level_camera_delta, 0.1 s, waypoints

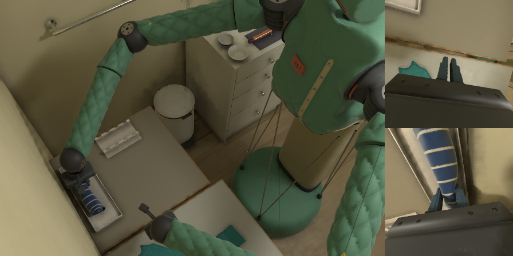R -420 1373 584, -7 100 -4, -83 -8 -55, 28. L -116 1344 435, -16 89 42, 83 -10 55, 7. Base. Camera 2224, 0 85 53, 100 0 0

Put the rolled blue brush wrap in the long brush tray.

R504507503502500496498 L501500500499500500501 B500500501
